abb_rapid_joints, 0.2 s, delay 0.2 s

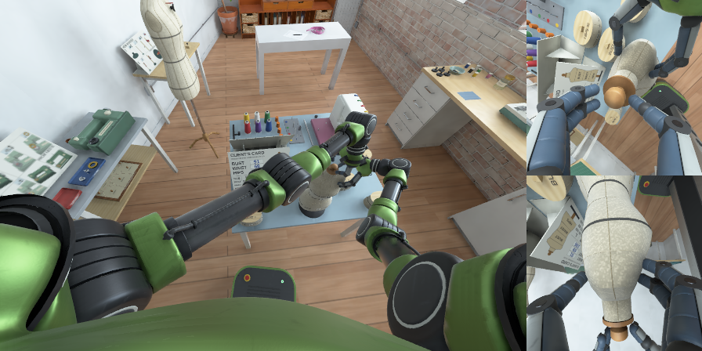R joints 31 29 59 64 -87 154, 588 -317 354, -17 80 -57, -98 -21 0, 71, tips 0 -46 145, 12 45 146, -12 40 147. L joints -44 63 29 22 -98 78, 577 -266 452, 25 17 -95, -82 -49 -30, 39, tips 0 29 145, 12 -29 146, -12 -27 146. Torso joints 845. Base. Camera 104 3 1096, 52 5 -85, 9 -100 0
T_ROB_R: MoveAbsJ [31.2,29.0,58.6,63.9,-86.8,154.5], vmax, fine, tool0;
T_ROB_R: g_MoveTo 71.1;
T_ROB_R: Set_thumb [0.0,-45.6,145.5];
T_ROB_R: Set_index [11.5,45.3,146.4];
T_ROB_R: Set_middle [-11.5,39.9,146.8];
T_ROB_L: MoveAbsJ [-44.5,63.2,29.0,22.0,-98.2,78.0], vmax, fine, tool0;
T_ROB_L: g_MoveTo 39.2;
T_ROB_L: Set_thumb [0.0,28.6,145.0];
T_ROB_L: Set_index [11.5,-28.5,146.4];
T_ROB_L: Set_middle [-11.5,-26.9,146.2];
Set_torso [844.9];
Set_base [0.0,0.0,0.0];

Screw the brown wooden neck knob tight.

T_ROB_R: MoveAbsJ [31.1,28.9,58.5,64.0,-86.6,154.3], vmax, fine, tool0;
T_ROB_R: g_MoveTo 56.5;
T_ROB_R: Set_thumb [0.0,-34.0,145.0];
T_ROB_R: Set_index [11.5,35.4,146.1];
T_ROB_R: Set_middle [-11.5,30.9,146.0];
T_ROB_L: MoveAbsJ [-44.2,62.9,29.0,22.3,-85.4,107.0], vmax, fine, tool0;
T_ROB_L: g_MoveTo 30.4;
T_ROB_L: Set_thumb [0.0,24.9,145.2];
T_ROB_L: Set_index [11.5,-24.8,146.4];
T_ROB_L: Set_middle [-11.5,-23.9,146.4];
Set_base [0.1,-0.1,0.0];
